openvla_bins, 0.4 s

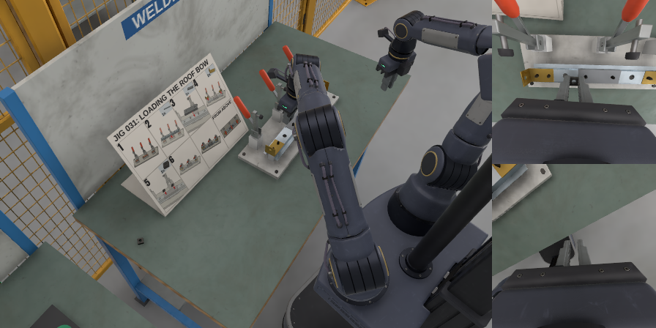R 457 -255 1316, 0 58 81, 85 -43 31, 13. L 134 -147 1289, -11 51 85, 61 -64 46, 16. Base. Camera 1085, 0 -58 -81

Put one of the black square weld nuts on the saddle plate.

128 128 128 128 128 128 31 142 127 151 129 124 123 1 128 128 128
